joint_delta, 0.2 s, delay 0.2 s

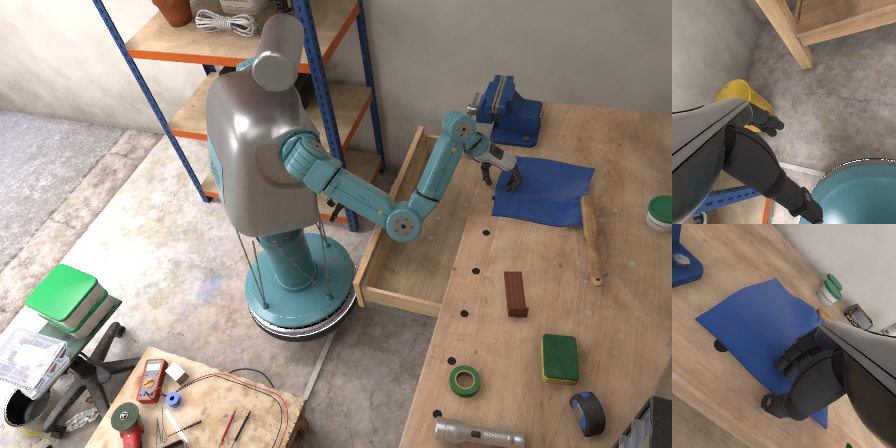R joints 60 44 -3 105 21 -116 41, 568 -469 899, 0 0 -100, 71 -70 0, 35, tips 15 22 124, 21 72 126, 4 72 126. L joints 21 6 -79 106 -16 -96 77, 244 -47 536, -29 0 -96, -96 0 29, 96, tips 15 12 123, 21 -106 124, 4 -106 125. Torso joints 137. Camera -51 -1260 1960, 13 64 -76, 90 -39 -17

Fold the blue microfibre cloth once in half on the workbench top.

R492529485517536499534499t500500500i500500500m500499500
